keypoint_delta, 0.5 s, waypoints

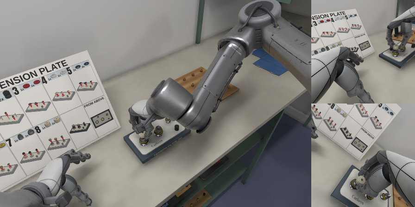R -61 521 429, 0 100 -1, -63 0 77, 17, tips 16 32 134, 25 67 135, 6 64 135, -11 47 60. L -206 523 277, 38 89 26, 31 15 -94, 104, tips 9 10 133, 25 -112 135, 6 -113 135, -11 -113 131. Base. Camera 601, -3 68 73, 100 4 0

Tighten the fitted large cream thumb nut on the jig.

R500500497480500509520499496t499508498i500496499m501496498r500500500 L500500500500500500500500500 B500500500
